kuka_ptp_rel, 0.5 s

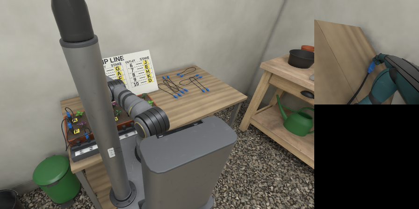R joints -16 80 5 34 0 30 -9, 679 225 836, -3 -1 -100, 91 41 -3, 81, tips 13 -31 89, 18 110 90, 3 111 91. Torso joints 591. Base. Camera -334 156 1544, 71 -32 -63, -40 -91 0

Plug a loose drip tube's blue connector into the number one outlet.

PTP_REL {A1 0.18, A2 -2.92, A3 -0.05, A4 6.03, A5 -0.03, A6 -3.02, A7 0.16}
